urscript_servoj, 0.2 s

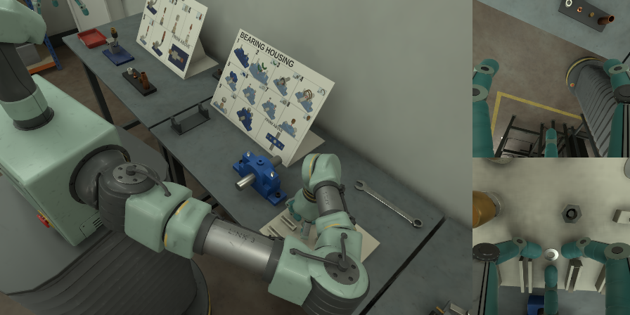R joints 70 78 -84 113 -128 95 43, 382 -435 2, 0 0 -100, -80 59 0, 29, tips 0 -22 133, 20 11 132, -19 11 132. L joints 155 70 -132 81 -134 148 -103, 379 554 325, 0 0 -100, 65 -76 0, 142, tips 0 82 147, 71 -41 147, -71 -41 147. Torso joints 356. Base. Camera -93 -565 792, 52 41 -75, 62 -78 0
servoj([1.2276, 1.3667, -1.4578, 1.9701, -2.2271, 1.6645, 0.7467]) # right
rq_move(204) # right
set_thumb([0.000, -0.022, 0.133]) # right
set_index([0.020, 0.011, 0.132]) # right
set_middle([-0.019, 0.011, 0.132]) # right
servoj([2.7036, 1.2227, -2.3124, 1.4095, -2.3427, 2.5811, -1.8056]) # left
rq_move(0) # left
set_thumb([0.000, 0.082, 0.147]) # left
set_index([0.071, -0.041, 0.147]) # left
set_middle([-0.071, -0.041, 0.147]) # left
set_torso([0.356])
set_base([0.000, 0.000, 0.0000])

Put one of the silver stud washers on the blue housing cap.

servoj([1.2174, 1.3654, -1.4594, 1.9660, -2.2277, 1.6497, 0.7526]) # right
set_middle([-0.019, 0.011, 0.133]) # right
set_base([0.000, 0.000, 0.0001])
